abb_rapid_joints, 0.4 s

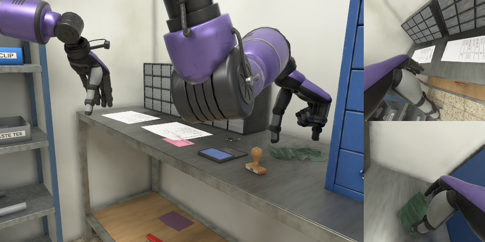R joints 7 16 21 94 -15 -81 49, 633 -798 951, 1 0 -100, 33 -94 0, 91, tips 27 1 218, 27 160 219, 11 76 130, -17 71 116, -38 69 105. L joints 62 14 -92 88 25 -75 85, 764 -24 1009, 0 0 -100, -100 0 0, 168, tips 26 19 216, 37 -182 218, 7 -183 219, -22 -184 213, -49 -181 180. Torso joints 794. Camera -349 -502 1207, 97 11 -22, 11 -99 1
T_ROB_R: MoveAbsJ [7.5,15.8,21.2,93.6,-15.3,-80.8,49.4], vmax, fine, tool0;
T_ROB_R: g_MoveTo 91.0;
T_ROB_R: Set_thumb [26.8,0.7,217.9];
T_ROB_R: Set_index [26.5,159.6,219.4];
T_ROB_R: Set_middle [11.1,76.1,130.1];
T_ROB_R: Set_ring [-17.3,70.5,115.7];
T_ROB_R: Set_little [-37.6,68.7,104.6];
T_ROB_L: MoveAbsJ [62.5,13.5,-91.6,87.6,25.3,-74.8,84.8], vmax, fine, tool0;
T_ROB_L: g_MoveTo 168.0;
T_ROB_L: Set_thumb [26.4,18.6,216.2];
T_ROB_L: Set_index [36.8,-182.5,218.3];
T_ROB_L: Set_middle [7.0,-183.1,219.2];
T_ROB_L: Set_ring [-21.9,-183.9,212.8];
T_ROB_L: Set_little [-49.0,-180.8,180.0];
Set_torso [793.5];

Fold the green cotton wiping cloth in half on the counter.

T_ROB_R: MoveAbsJ [8.3,15.1,21.4,92.8,-17.2,-81.6,51.5], vmax, fine, tool0;
T_ROB_R: g_MoveTo 81.1;
T_ROB_R: Set_thumb [26.4,7.5,217.9];
T_ROB_R: Set_index [26.6,152.4,219.5];
T_ROB_R: Set_middle [11.1,76.1,130.5];
T_ROB_R: Set_ring [-17.6,70.2,116.0];
T_ROB_R: Set_little [-37.3,68.8,104.7];
